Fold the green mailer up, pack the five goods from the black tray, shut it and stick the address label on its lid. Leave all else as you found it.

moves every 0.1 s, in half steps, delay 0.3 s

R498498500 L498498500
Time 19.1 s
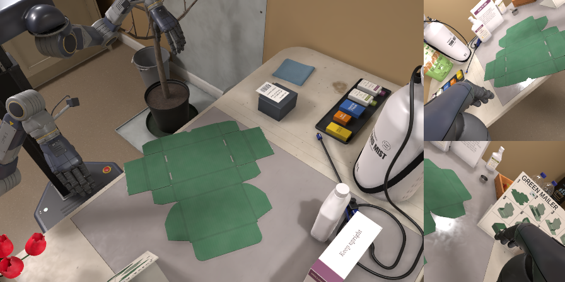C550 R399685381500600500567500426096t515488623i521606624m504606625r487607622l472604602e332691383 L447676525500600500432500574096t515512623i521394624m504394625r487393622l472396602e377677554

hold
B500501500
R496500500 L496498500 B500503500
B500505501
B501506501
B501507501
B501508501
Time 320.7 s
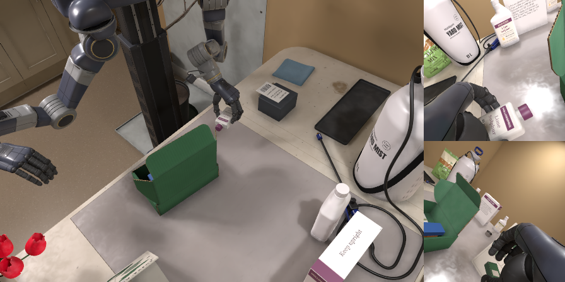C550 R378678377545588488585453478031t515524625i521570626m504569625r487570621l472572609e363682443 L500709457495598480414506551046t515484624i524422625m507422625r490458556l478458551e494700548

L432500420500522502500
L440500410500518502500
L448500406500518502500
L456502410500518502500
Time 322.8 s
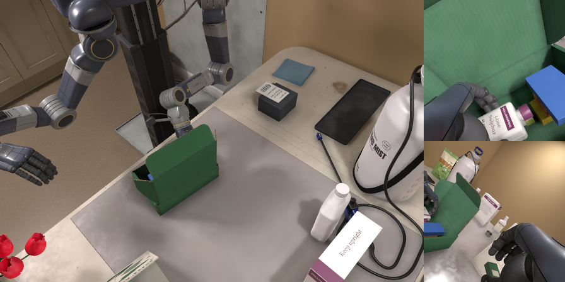C550 R378678377545588488585453478031t515524625i521570626m504569625r487570621l472572609e363682443 L468727419488598483437506578046t516484624i524422625m507422625r490458556l478458551e498702513

hold
L500500502t501488498i499508499m500505499
Lt501500500i500501500m500501500
Lt500502500i500498500m500499500
Lt500502500i500497500m500497500
Lt500503500i500496500m500496500
Lt500508500i500493500m500492500r500501502l500501501
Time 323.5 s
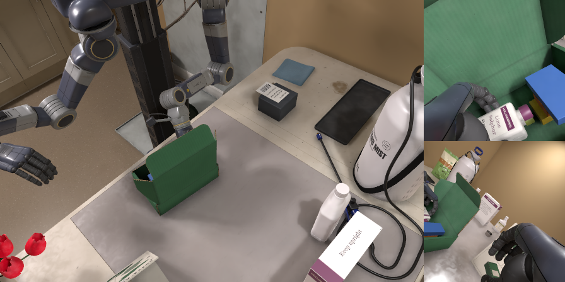C550 R378678377545588488585453478031t515524625i521570626m504569625r487570621l472572609e363682443 L468727419488598483437506577049t516485624i524422625m507421625r490458556l478458551e498702513

L500498502m500494500r500503503l501503503
Lr500502506l501502506
Lt499501500l500501504
Lr500500503l500500502
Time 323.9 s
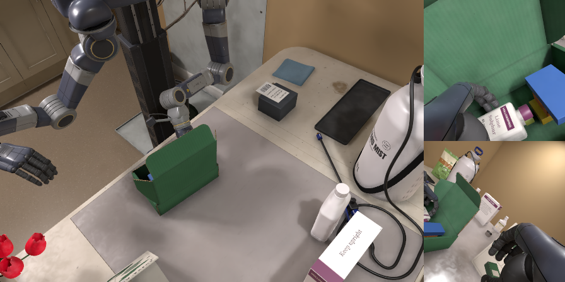C550 R378678377545588488585453478031t515524625i521570626m504569625r487570621l472572609e363682443 L468727419488598483437506578060t516491624i524416626m507415625r490458557l478458551e498702513

Lr500500502l500500502
Lr500500502
L500478502r500500502
L500442502r500500502l500500502
L506420512r500500502
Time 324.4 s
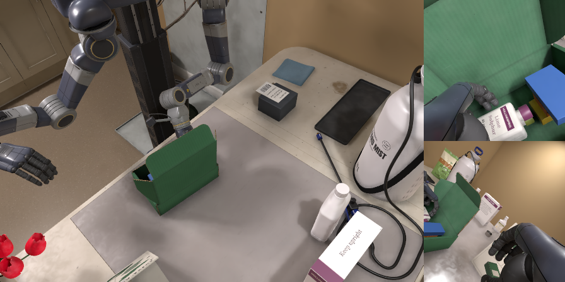C550 R378678377545588488585453478031t515524625i521570626m504569625r487570621l472572609e363682443 L468727419488598483437506578065t515493624i524414625m507413625r490460562l478460556e498702513

L516422530500500496500
L528442554498500492500
L538468576498498490500l501501501
L544482586498498488500
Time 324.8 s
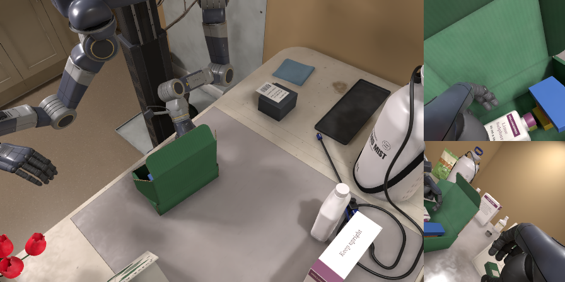C550 R378678377545588488585453478031t515524625i521570626m504569625r487570621l472572609e363682443 L468717419488598483437506577065t515493624i524414625m507413625r490460565l478460559e498701509

L546484588498498488500
L554484580498498488500
L566486572498498488500
L578484562498498488500
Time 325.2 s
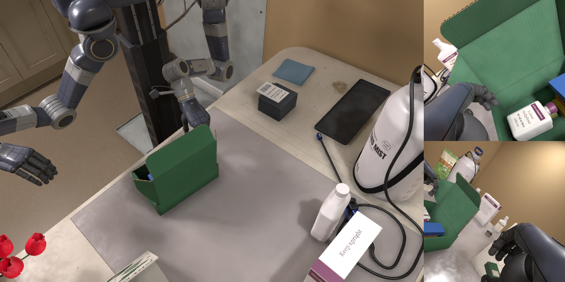C550 R378678377545588488585453478031t515524625i521570626m504569625r487570621l472572609e363682443 L476708434495598481437512577065t515493624i524414625m507413625r490460566l479461560e498703521

L588478550498498488500
L594476536498498490500
L596476522498498492500
L596476516498500492500
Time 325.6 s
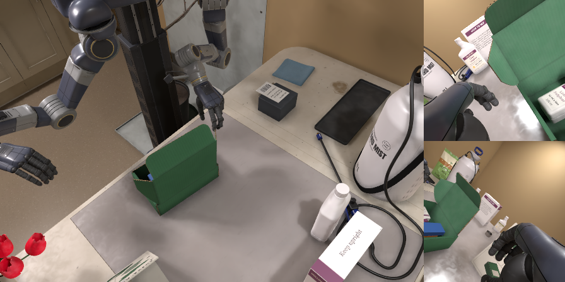C550 R378678377545588488585453478031t515524625i521570626m504569625r487570621l472572609e363682443 L491704449503598479437518576065t515493624i524414625m507413625r490460566l479461560e496701543

L596474514498500492500
R518488508498504494500 L596472512498498494500
R548472520494514486500 L596472510498498494500
R568462526492520480500 L594474510498498492500
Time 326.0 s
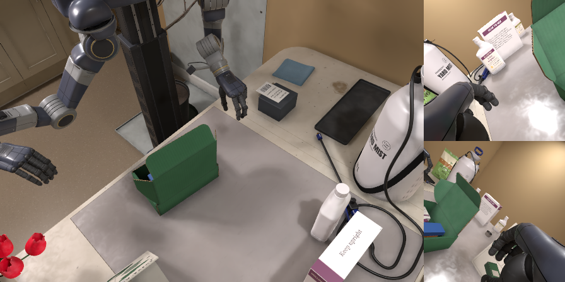C550 R378678377545588488585453478031t515524625i521570626m504569625r487570621l472572609e363682443 L512699455510597478438523575065t515493624i524414625m507413625r490460566l479461560e490699551

R574458528490520476500e570552522 L592474512498498492500
R574460530490520476500e588552512 L592474512498498492500
R574464534492520476500e598550512 L594474510500500492500
R558474528494516482500e576534516 L574480508500500494500
